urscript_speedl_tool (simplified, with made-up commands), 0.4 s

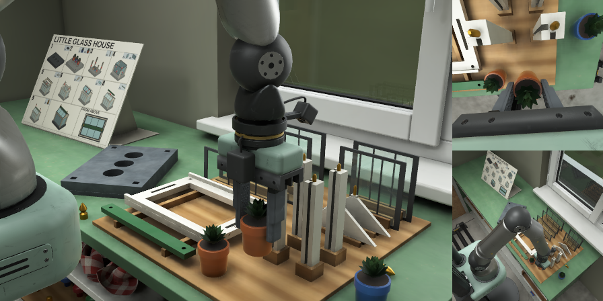R 42 318 623, 0 100 0, 70 0 -71, 46. Camera 1209, 0 32 95, 100 0 0

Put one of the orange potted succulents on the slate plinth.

speedl(in_tool([0.027, -0.084, -0.060, -0.01, 0.00, -0.05]), a=5)
rq_move(171)
